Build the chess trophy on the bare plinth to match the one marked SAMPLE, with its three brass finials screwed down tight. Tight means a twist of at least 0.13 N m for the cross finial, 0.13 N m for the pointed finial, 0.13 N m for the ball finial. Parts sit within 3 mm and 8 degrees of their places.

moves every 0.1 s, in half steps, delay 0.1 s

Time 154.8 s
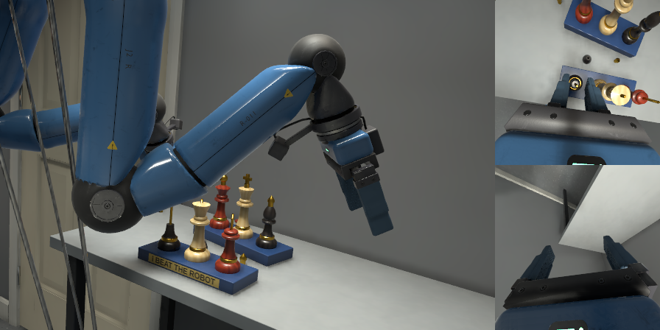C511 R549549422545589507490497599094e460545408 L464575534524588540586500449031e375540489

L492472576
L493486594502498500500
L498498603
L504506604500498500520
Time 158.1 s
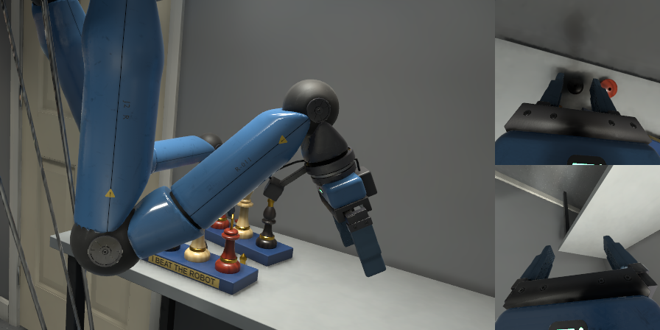C511 R549563423546589507490497599094e460560408 L492608611522588541588500453051e428553525

R500502498
hold
L500502500
L500508498
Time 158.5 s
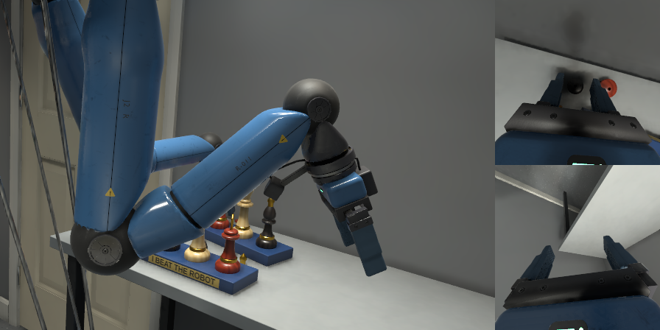C511 R549563422545589507490497599094e460560408 L492608611522588541588500453051e428553525

L498516498502500500500
L498524498
L500526500
L500520500
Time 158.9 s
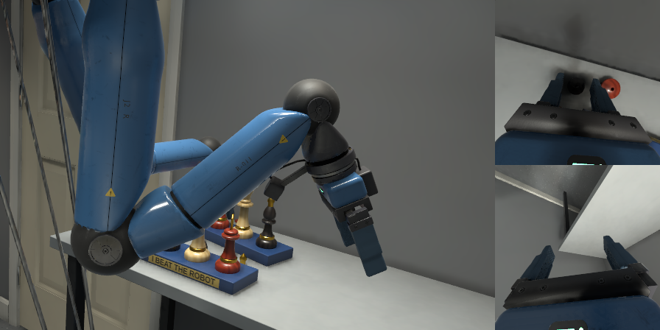C511 R549563422545589507490497599094e460560408 L492612610522588542588500453051e428553525

L500512500500500500460
L500508500500500500460
L500502500500500500460
hold
